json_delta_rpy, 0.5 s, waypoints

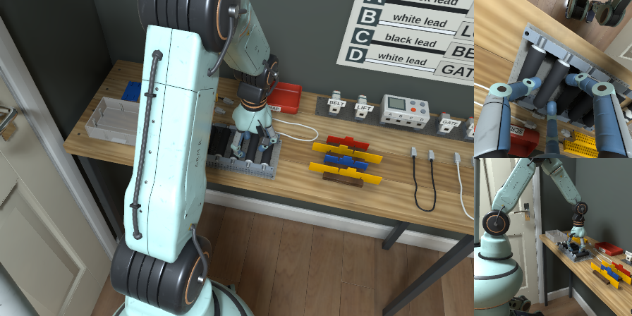R 347 -201 837, -1 0 -100, 35 94 -1, 49, tips 0 -30 146, 30 13 147, -30 15 147. Base. Camera -276 -68 1612, 60 -10 -80, -12 -99 3

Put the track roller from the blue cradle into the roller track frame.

{"arm": {"position": {"x": 2.6, "y": 1.8, "z": 23.1}, "rotation": {"roll": 0.1, "pitch": -0.1, "yaw": -3.5}, "grip": 0.48, "thumb": {"thumb_x": 0.0, "thumb_y": -19.6, "thumb_z": 2.0}, "index": {"index_x": -0.4, "index_y": 11.5, "index_z": 0.1}, "middle": {"middle_x": 1.1, "middle_y": 7.9, "middle_z": 0.0}}, "base": {"forward": -0.1, "left": 0.0, "turn_left": 0.0}}
